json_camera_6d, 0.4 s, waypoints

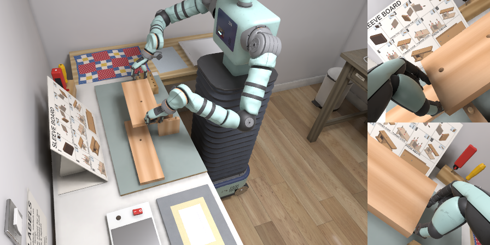R -221 -213 1432, 3 86 51, -95 18 -25, 23, tips 12 15 104, 12 64 106, 5 36 62. L -127 -2 1226, -13 52 85, 95 -19 26, 23, tips 11 -15 105, 13 -65 105, 5 -36 62. Base. Camera 1867, 5 -71 -70
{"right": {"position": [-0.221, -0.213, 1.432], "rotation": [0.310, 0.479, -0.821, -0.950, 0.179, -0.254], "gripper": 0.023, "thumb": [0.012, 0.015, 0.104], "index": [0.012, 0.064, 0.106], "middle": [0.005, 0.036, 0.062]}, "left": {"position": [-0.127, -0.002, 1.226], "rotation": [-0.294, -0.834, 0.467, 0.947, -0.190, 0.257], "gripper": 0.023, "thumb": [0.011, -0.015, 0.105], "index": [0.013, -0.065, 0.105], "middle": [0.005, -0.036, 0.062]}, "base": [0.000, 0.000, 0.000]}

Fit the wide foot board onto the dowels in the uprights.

{"right": {"position": [-0.196, -0.213, 1.432], "rotation": [0.315, 0.467, -0.826, -0.948, 0.185, -0.258], "gripper": 0.009, "thumb": [0.027, 0.018, 0.104], "index": [0.016, 0.061, 0.105], "middle": [0.005, 0.037, 0.062]}, "left": {"position": [-0.108, -0.012, 1.237], "rotation": [-0.295, -0.840, 0.455, 0.947, -0.192, 0.259], "gripper": 0.009, "thumb": [0.026, -0.019, 0.103], "index": [0.015, -0.061, 0.105], "middle": [0.005, -0.036, 0.062]}, "base": [0.000, 0.000, 0.000]}
